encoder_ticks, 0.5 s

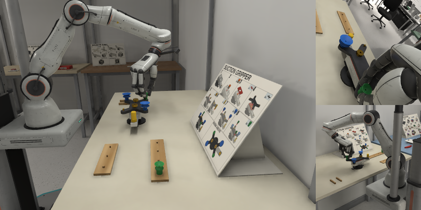R joints -19 28 84 -64 133 108, 531 81 967, -4 -3 -100, -73 -68 5, 15, tips 23 46 176, 34 83 178, 9 83 178, -15 61 79, -31 59 72. Torso joints 455. Base. Camera 559 -977 1253, 3 95 -31, 100 -4 -2
1833,2366,3004,1321,3556,3281,15,23,46,176,34,83,178,9,83,178,-15,61,79,-31,59,72,455,0,0,2048

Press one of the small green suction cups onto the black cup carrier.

1832,2340,3009,1289,3566,3228,46,21,31,176,33,100,177,9,100,177,-15,59,87,-31,57,78,455,0,0,2048
